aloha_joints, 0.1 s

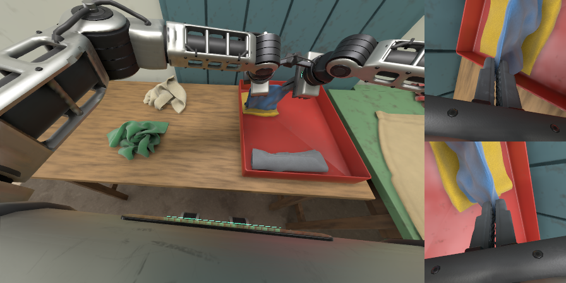R joints 93 55 -102 106 60 -52 -28, 554 -214 949, 60 15 -79, 80 -2 60, 4. L joints 89 -1 -99 77 54 -65 0, 552 -113 949, 60 -18 -78, -80 -8 -60, 4. Torso joints 408. Base. Head 5 58. Camera 109 6 1267, 53 5 -85, 9 -100 0
[1.559, -0.013, -1.728, 1.347, 0.946, -1.136, 0.009, 0.04, 1.616, 0.957, -1.787, 1.857, 1.042, -0.902, -0.486, 0.04, 0.408, 0.000, 0.000, 0.000, 0.088, 1.011]

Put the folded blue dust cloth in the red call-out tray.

[1.544, -0.002, -1.726, 1.421, 0.960, -1.180, 0.052, 0.00, 1.621, 0.994, -1.814, 1.929, 1.059, -0.929, -0.463, 0.00, 0.411, 0.000, 0.000, 0.000, 0.088, 1.011]
